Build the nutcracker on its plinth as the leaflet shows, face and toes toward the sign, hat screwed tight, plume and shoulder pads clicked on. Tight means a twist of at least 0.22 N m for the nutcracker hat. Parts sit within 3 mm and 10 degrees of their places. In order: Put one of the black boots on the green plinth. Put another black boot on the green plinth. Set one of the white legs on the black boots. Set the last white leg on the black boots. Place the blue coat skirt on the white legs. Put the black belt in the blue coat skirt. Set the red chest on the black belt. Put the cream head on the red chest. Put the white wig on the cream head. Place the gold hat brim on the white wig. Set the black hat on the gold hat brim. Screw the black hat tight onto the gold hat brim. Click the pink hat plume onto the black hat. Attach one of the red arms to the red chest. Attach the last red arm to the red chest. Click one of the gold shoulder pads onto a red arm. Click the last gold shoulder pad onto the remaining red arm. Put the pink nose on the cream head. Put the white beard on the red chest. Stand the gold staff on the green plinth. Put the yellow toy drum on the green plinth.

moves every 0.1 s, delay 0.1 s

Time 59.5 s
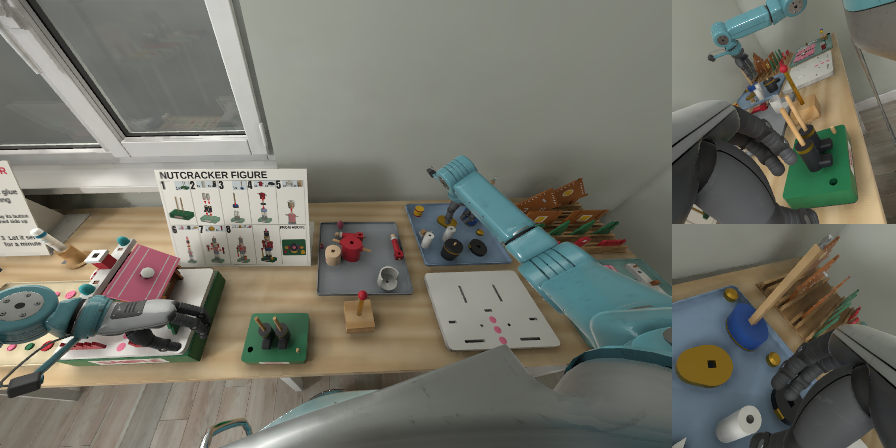C548 R597630372498600500598502522042t515518624i524575625m506576625e596585297 L429622283534593489414526457043t515482624i524424626m507424626e371559217 E484548

hold
hold
hold
hold
R500511501
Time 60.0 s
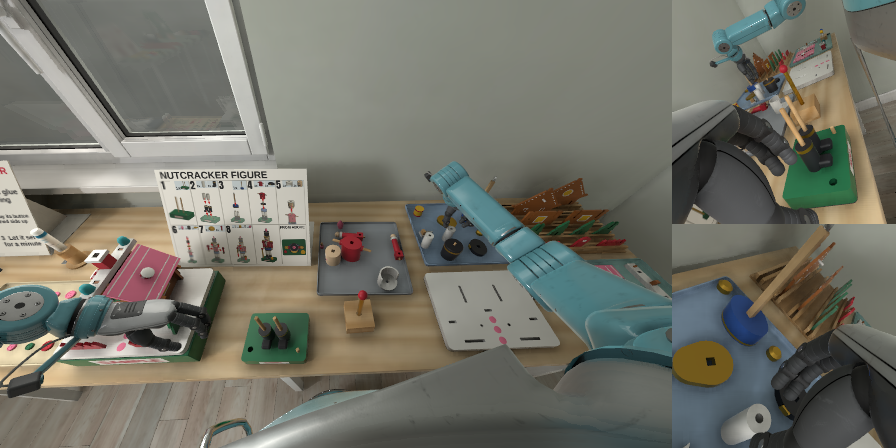C548 R598635373500600500599500515042t515518624i524575625m506576625e593587299 L429622283534593489414526457043t515482624i524424626m507424626e371559217 E484548

R500521500
R500521500e498503499
R501514500e500501500
R501507500 L500500500
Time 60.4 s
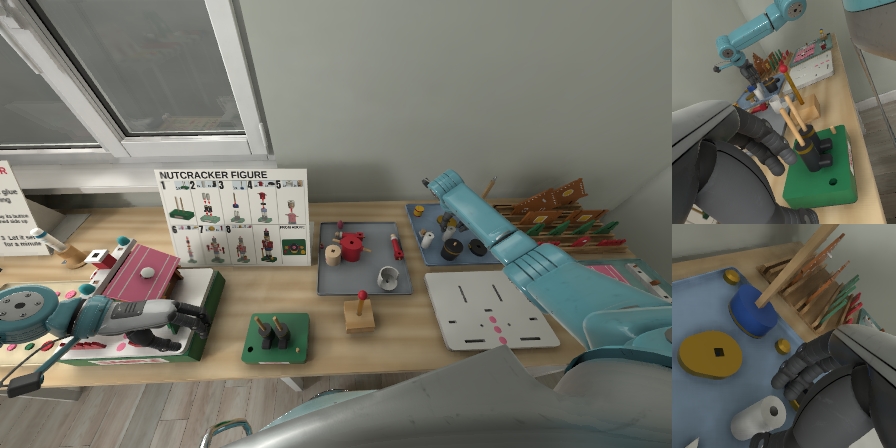C548 R598641373500600500599500515042t515518624i524575625m506576625e591588299 L429622283534593489414526457043t515482624i524424626m507424626e371559217 E484548

Rt500503500i500498500m500498500
R500501500t500509500i500492500m500492500
Rt500512500i500489500m500489500
Rt500511500i500489500m500489500
